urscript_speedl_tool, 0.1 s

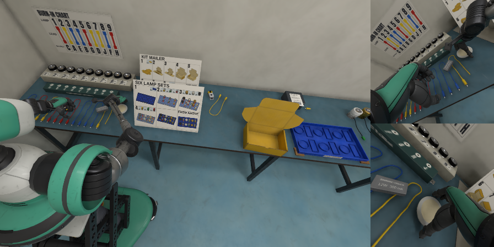R -410 926 765, 0 100 0, -3 0 100, 96, tips 15 -12 123, 21 104 125, 4 106 125, -13 107 122, -27 101 104. L -605 768 597, 1 99 11, -10 11 -99, 45, tips 15 -16 124, 21 -77 126, 4 -77 125, -12 -78 122, -28 -80 109. Base. Camera 1746, 4 82 58, 100 -5 0

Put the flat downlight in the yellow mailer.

speedl(in_tool([0.000, 0.000, 0.000, 0.00, 0.00, 0.00]), a=5) # right
rq_move(0) # right
set_thumb([-0.001, 0.042, 0.015]) # right
set_index([0.000, -0.027, 0.004]) # right
set_middle([-0.001, -0.025, 0.002]) # right
set_ring([0.000, -0.025, 0.007]) # right
set_little([0.001, -0.039, 0.019]) # right
speedl(in_tool([0.000, 0.000, 0.000, 0.00, 0.00, 0.00]), a=5) # left
rq_move(134) # left
set_thumb([0.000, 0.000, 0.000]) # left
set_index([0.000, 0.000, 0.000]) # left
set_middle([0.000, 0.000, 0.000]) # left
set_ring([0.000, 0.000, 0.000]) # left
set_little([0.000, 0.000, 0.000]) # left
set_base([0.000, 0.000, 0.00])
